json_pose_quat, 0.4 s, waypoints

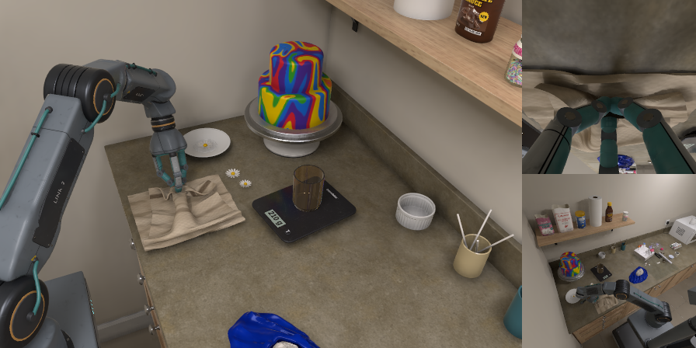R 447 371 27, 0 -44 -90, 88 -43 21, 0, tips 0 -4 148, 4 5 149, -10 6 147. Camera 253 -604 844, 32 71 -62, 92 -40 1
{"arm": {"position": [0.447, 0.371, 0.027], "rotation": [0.193, 0.839, 0.496, -0.115], "gripper": 0.000, "thumb": [0.000, -0.004, 0.148], "index": [0.004, 0.005, 0.149], "middle": [-0.010, 0.006, 0.147]}}

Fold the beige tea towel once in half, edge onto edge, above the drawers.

{"arm": {"position": [0.448, 0.357, 0.072], "rotation": [0.186, 0.841, 0.497, -0.109], "gripper": 0.040, "thumb": [0.000, 0.025, 0.128], "index": [-0.030, -0.017, 0.116], "middle": [0.021, -0.012, 0.120]}}
